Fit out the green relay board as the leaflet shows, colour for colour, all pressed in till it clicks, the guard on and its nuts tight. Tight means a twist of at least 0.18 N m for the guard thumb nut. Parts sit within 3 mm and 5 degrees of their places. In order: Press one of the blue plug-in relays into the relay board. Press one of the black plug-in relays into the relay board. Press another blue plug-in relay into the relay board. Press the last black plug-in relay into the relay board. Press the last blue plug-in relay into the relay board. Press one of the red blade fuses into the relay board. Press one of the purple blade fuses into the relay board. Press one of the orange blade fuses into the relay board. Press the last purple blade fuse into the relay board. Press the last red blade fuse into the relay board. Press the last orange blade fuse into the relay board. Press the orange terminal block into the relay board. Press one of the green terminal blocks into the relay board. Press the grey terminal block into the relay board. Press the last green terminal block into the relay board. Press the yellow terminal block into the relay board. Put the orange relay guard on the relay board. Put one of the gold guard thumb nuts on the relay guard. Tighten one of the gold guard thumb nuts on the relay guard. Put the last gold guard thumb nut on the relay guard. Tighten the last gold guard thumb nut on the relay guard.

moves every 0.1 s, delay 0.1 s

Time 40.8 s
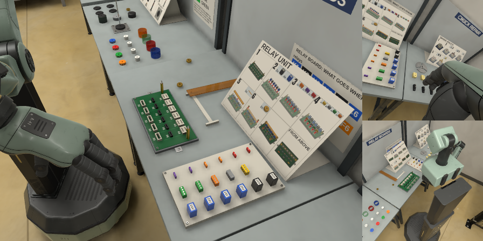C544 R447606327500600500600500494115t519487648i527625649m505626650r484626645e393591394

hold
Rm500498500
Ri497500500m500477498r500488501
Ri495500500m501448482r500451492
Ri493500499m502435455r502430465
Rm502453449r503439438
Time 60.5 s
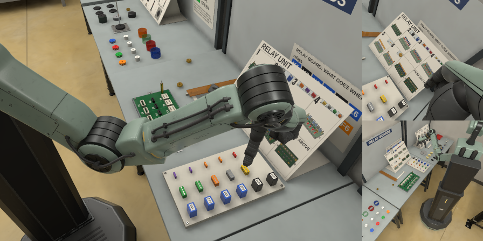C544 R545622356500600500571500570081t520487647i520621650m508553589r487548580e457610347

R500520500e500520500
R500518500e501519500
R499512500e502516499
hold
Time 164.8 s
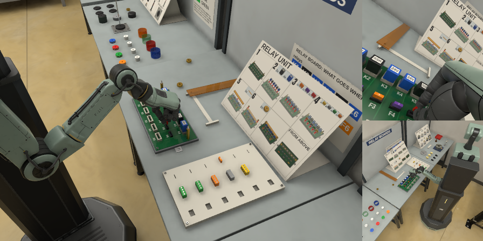C544 R484679435503600500598497522000t520542649i523561650m508554576r487551568e393657374

hold
R501501500500500501500
R501502499499500502500
R500504499
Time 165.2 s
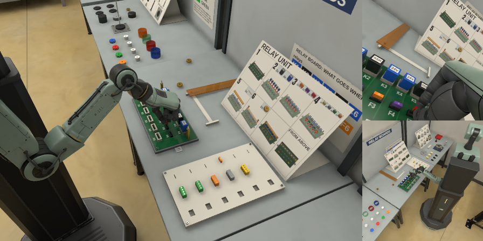C544 R484679435503600500598497522000t520542649i523561650m508554576r487551568e393657374

R500506499
R500507500
R500507500
hold
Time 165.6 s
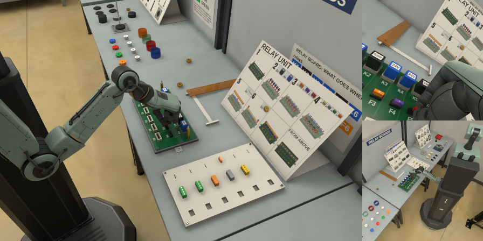C544 R484681435502600499598498522000t520542648i523561650m508554576r487551568e393657374

hold
hold
Rt504522493i502488495m500499501r500500501
R499505499500501500500t505530488i504480490
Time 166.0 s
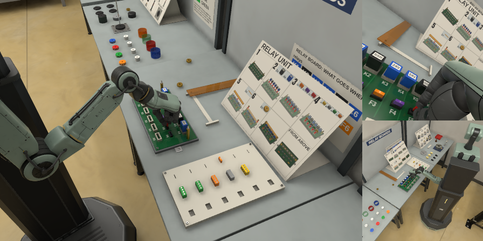C544 R484681435502600500598498522000t520543648i523561650m508554576r487551568e393657374

R499506499500503499500
R499508499500504497500i504478489m500500499r500500499
R499510499501503496500t505525490i505475488
R499511499501501497500
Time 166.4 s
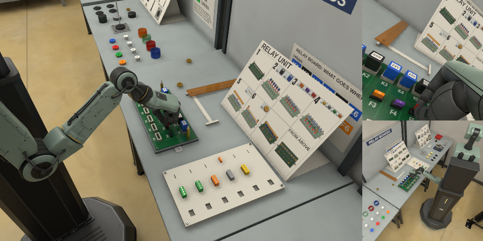C544 R484682435503600500598497519000t520547647i522564651m508553577r487551568e392657373

hold
Rt503522491i505472487
R501506499499501502500
R501503499498501504500
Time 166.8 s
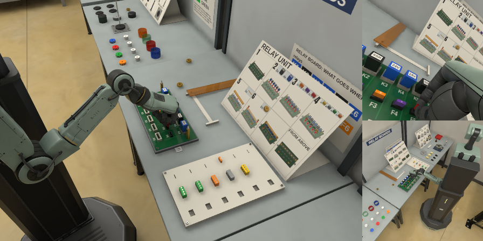C544 R483682435508600501598492517000t519548647i522565650m508554576r487551567e390657372

R501503499
hold
hold
R500498499t503518493i504476489
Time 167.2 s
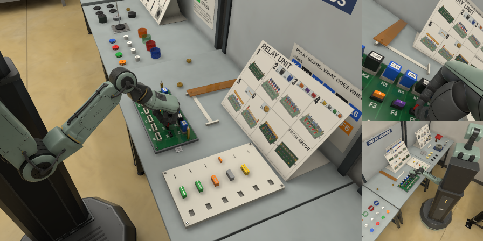C544 R484682435504600500599496516000t519548647i523565651m508554576r487551567e392657373

R501494499t503515495i503480492
R501491500t503513496i503482493
R500491500t503512496i503484494
R499494500t502511496i501486494
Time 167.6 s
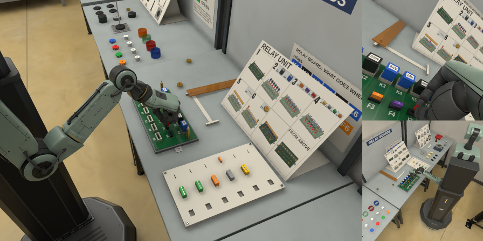C544 R484680435504600500599496516000t519547647i524564650m508554576r487551567e392657374

Ri501487495
Rt502510497i501488495
hold
Rt502510497i501489496
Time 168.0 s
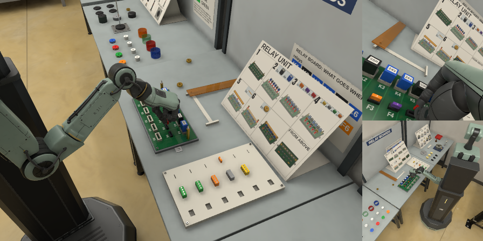C544 R484678435504600500599496516000t519546648i523564650m508554576r487551567e393657374

R498500500501498498500t502510497
R496501500502496496500
hold
Ri502489496
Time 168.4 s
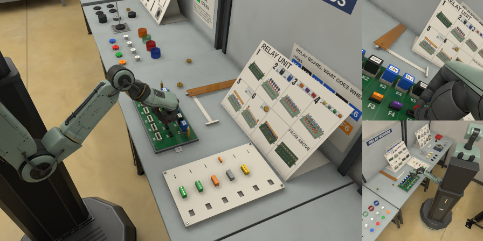C544 R483679435507600501598493519000t519546648i522564650m508554576r487551567e390657372

hold
hold
R499501500501501499500
R499502500
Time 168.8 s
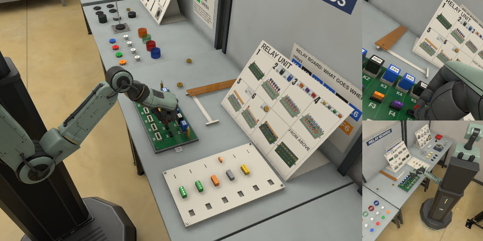C544 R483679435507600502598492520000t519546648i522564650m508554576r487551567e390657372

R500504500
R500507500
R500508500
R500507500
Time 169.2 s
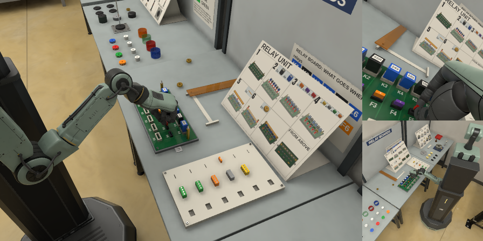C544 R483681435508600502598491519000t519546648i522564650m508554576r487551567e389657371

hold
hold
R500504500500500500500
hold
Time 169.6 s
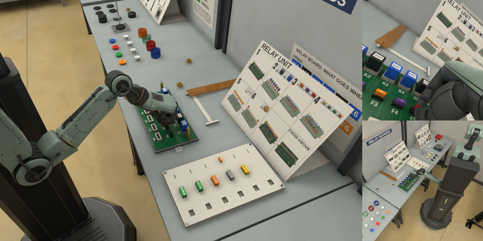C544 R483681435509600503598491519000t519546648i522564650m508554576r487551567e388657370

hold
Rt503513496i502487496
R500504500500501500500t504521492i504479491m500500501r500500501
R499506500500503499500t505525489i505474488
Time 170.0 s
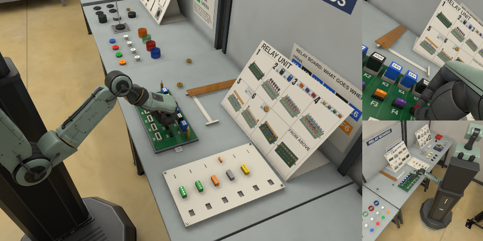C544 R483682435509600503598491519000t519546648i522564650m508554576r487551567e388657370

R499508499500504497500t504526489
R499510499500503496500i505474488m500500499
R498511499500501497500t505525490r500500499
hold
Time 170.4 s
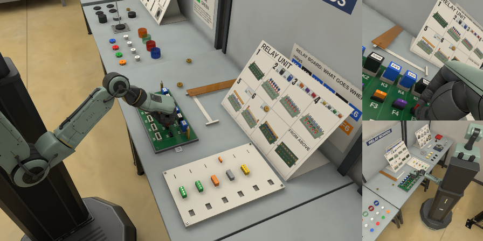C544 R483683435514599503598486514000t518547647i522564650m508554576r487551568e386658369

hold
R501504500499500502500
R501500500499500504500
hold
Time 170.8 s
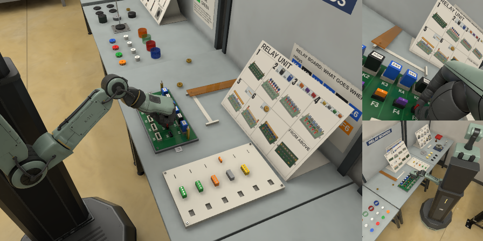C544 R482683435514599503598486514000t518547647i522564650m508554576r487551567e386658369

hold
hold
Rt502513496i502486495
Rt500499500i500499500
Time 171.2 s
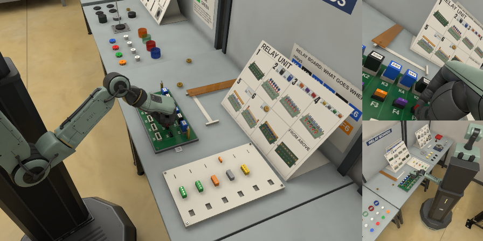C544 R482683435512599503598488514000t519547647i522564650m508554576r487551567e387658369

Ri500501500
Rt500499500
Ri500500499
Rt501499500i500501500
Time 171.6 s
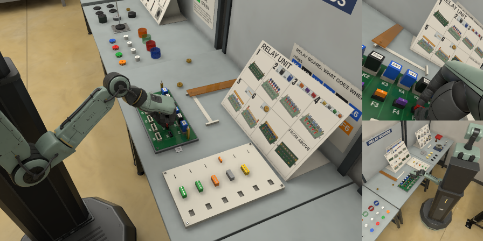C544 R482683435512599503598488514000t518545648i522566651m508554576r487551567e387658369

Rt501496500i500505500m500500501r500500501
Rt501493500i499509499m500500502r500498506
Rt501493500i499507499m500499509
Rt501497501i499504500m500499506r500499506
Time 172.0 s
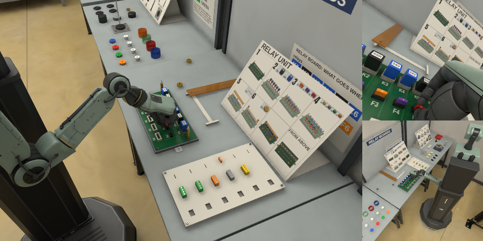C544 R482683435512599503598488514001t519541648i522570650m508554576r487551569e387658369

R500496500m500497506r500499506
R500489500t500502501m500498505r500499506
R500482500i500499500
R500475500t500501500
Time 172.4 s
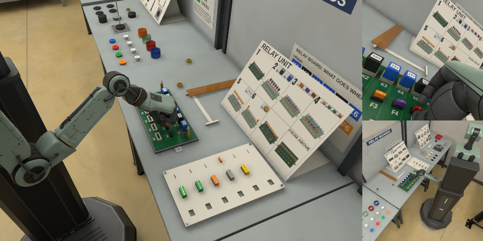C544 R483682435512599503598488514006t519538649i521574650m508551584r487549576e387658370

R504472497m500501502r500500501
R510473492499500501500
R518480484499499502500
R529487476m500501501
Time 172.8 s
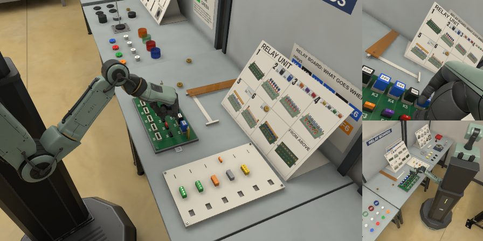C544 R484669433511599502598488514004t519539649i521574650m508551588r487548580e392657373

R536494470500499501500m500501501
R538500468500498501500m500501501
R537504468499498501500
R537506469499498501500
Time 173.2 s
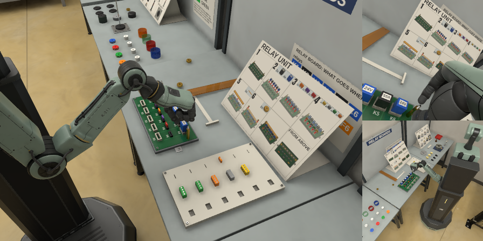C544 R499666421509600503598491517004t519539649i521574650m508552589r487548580e400656374

R537508469499498501500
R536510469
R536513470500499500500
R535516470499498501500
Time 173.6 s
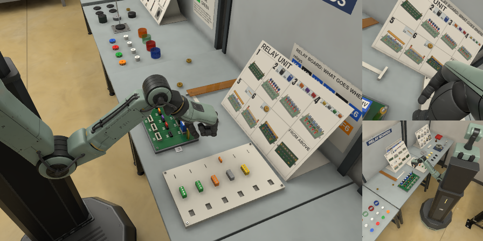C544 R515670407506600502598494520005t519539649i521574650m508552589r487548580e410653372

R530519474
R522521481500499500500
R513521489
R505520496
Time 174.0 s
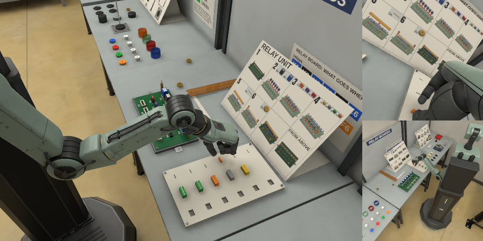C544 R528678395504600501597496523005t519539649i521574650m508552589r487548580e418651369

R500515500
hold
hold
hold
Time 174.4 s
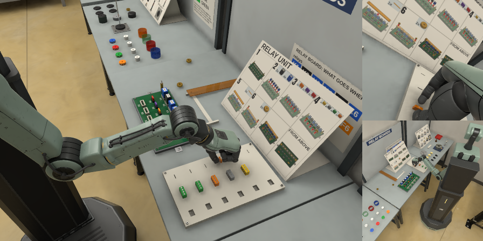C544 R530684394504600501597495523004t519539649i521574650m508552589r487548580e417651369

Rt500502500i500499500
Rt500505500i500495500
R500500501
Rt500505500i500495500
Rt500505500i501495500
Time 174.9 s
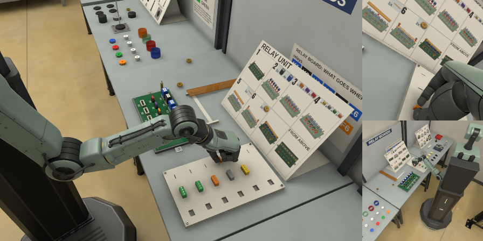C544 R529684394505600501597495523000t519544649i521569650m508552589r487548580e417651369

Rt500505500i501495500
Rt500501500
Rt500504498i500496498r500500499
Rt501509497i501492497m500500497r500500497
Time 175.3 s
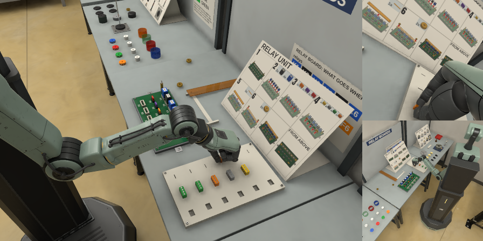C544 R529684394505600501597495523000t519545649i522566651m508552589r487548580e417651369

Rt502513496i502490496m500500496r500500496
hold
R499494500i502489496m500500496r500500497
R498488501t501511496m500500496r500500497
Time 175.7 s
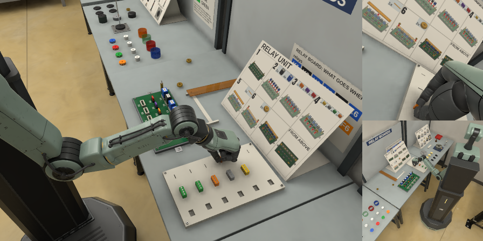C544 R529684394505600501597495523000t520547649i523566650m508552586r487549576e417651369

R493481505m500500496r500500497
R485477511m500500496r500501497
R473477519500500499500m500500496r500501497
R465479525
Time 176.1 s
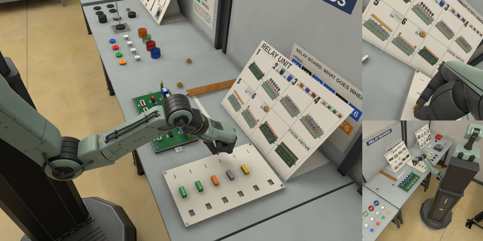C544 R525675398505600501597494522000t519547648i522566650m508552580r487549572e416651370

R460482527m500501497r500501497
R459486528500500500500
R459490529
R459493529m500501499r500501498
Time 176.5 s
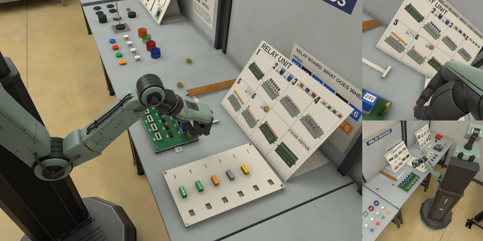C544 R509668409507600501597492522000t520547648i522566650m508553577r487550569e406654372

R459498529500500500500
R461504528
R470514521
R481522513
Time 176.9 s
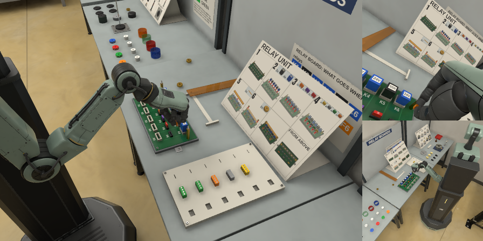C544 R490668423509600501597491522000t520547648i522566650m508554576r487551567e395657372

R491526506
R498523501
R500514500
R500504500
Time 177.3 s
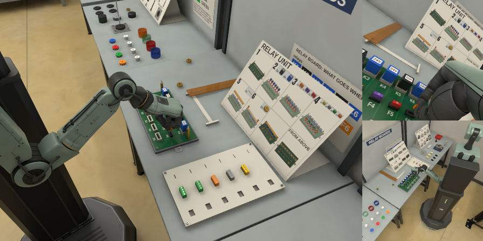C544 R487678425507600501597492522000t520547648i522566650m508554576r487551567e389657369

hold
hold
R499502500501499498500
R498504500501498497500t502511496
R498506500501499498500
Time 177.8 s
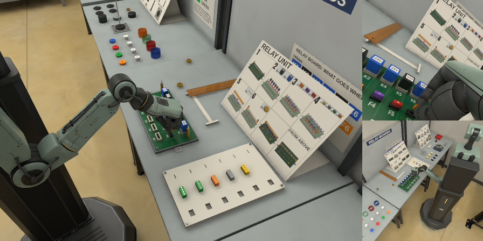C544 R487678425509600502597491522000t520547648i522566650m508554576r487551567e388658368

R500506500
R500507500
R500507500
R500506500
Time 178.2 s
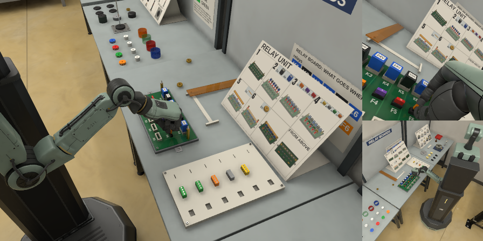C544 R486681425511599503597489523000t520547648i522566650m508554576r487551567e386658367

hold
hold
Rt503513496i502486495r500500501
Rt504522492i504478491m500499501
